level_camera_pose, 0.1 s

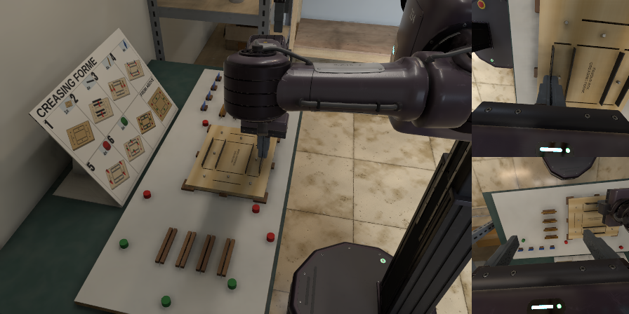R 113 395 945, 0 100 0, -22 0 -98, 110. L 68 670 743, 0 100 0, -98 0 22, 1. Base. Camera 733, 0 68 73, 100 0 0
R528599486500600500478500402110 L517667436500600500402500522001 B500500500

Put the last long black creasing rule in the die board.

L517668436500600500402500522000
